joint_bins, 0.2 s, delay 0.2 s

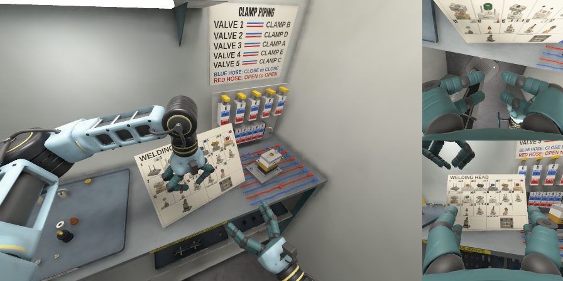R joints -38 37 -22 134 9 10 93, 355 -63 1012, 77 64 7, 64 -77 0, 112, tips 19 -66 131, 19 66 131, -19 66 131, -19 -66 131. L joints 91 42 -77 118 -83 102 28, 383 118 1107, 0 1 -100, 64 -77 0, 23, tips 19 20 109, 19 -19 109, -19 -20 109, -19 20 109. Torso joints 762. Base. Camera 134 16 1474, 77 12 -62, 16 -99 0

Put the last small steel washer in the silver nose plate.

128 128 128 128 128 128 128 255 128 128 128 128 128 128 128 128 128 128 128 128 128 128 128 128 128 128 128 53 128 128 128 128 128 128 128 128 128 128 128 128 128 125 132 128
